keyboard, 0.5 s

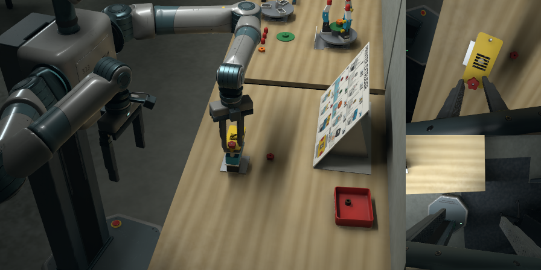R -240 970 1113, 0 100 0, -40 0 -92, 128. L 38 1196 1433, 0 100 -1, 96 0 28, 42. Base. Camera 1333, -3 63 78, 100 5 0

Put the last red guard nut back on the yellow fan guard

L> d8 r26 w4 q9
